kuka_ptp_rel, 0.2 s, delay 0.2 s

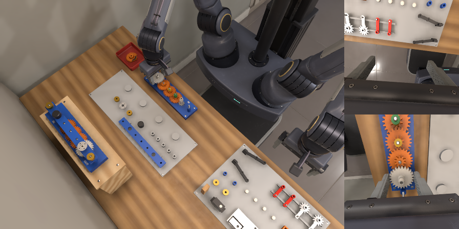R joints -4 12 6 112 -24 62 -64, 386 -201 55, 0 0 -100, 100 -5 0, 50. L joints 11 -4 1 98 -20 83 -8, 342 354 170, 0 0 -100, 0 -100 0, 110. Torso joints 381. Base. Camera 723 279 990, -26 -32 -91, -71 70 -4

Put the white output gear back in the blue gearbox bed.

R: PTP_REL {A1 -0.01, A2 0.24, A3 -0.04, A4 0.23, A5 -0.13, A6 -0.43, A7 0.19}
R: GRIP(47.3)
